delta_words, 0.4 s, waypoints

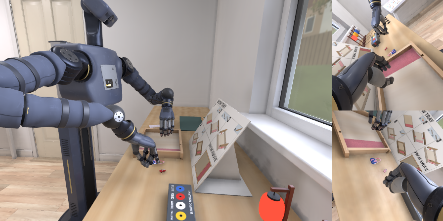R -81 335 557, 0 100 0, 83 0 57, 0, tips 12 49 121, 21 49 125, 3 50 125, -12 51 122, -28 87 110. L -10 320 823, -1 100 -7, 2 7 100, 28, tips 15 -25 125, 21 -69 125, 4 -68 125, -12 -69 121, -28 -71 109. Base. Camera 408, 0 24 97, 100 -2 0

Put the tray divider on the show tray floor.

R right 0 tipaway 0 open 1t507526484i498482492m502491495r500501500l500501500 L right 36 up 14 away 151 tipaway 1 ccw 18 open 1t500500500i501500500m500500500l500500500 B500500500
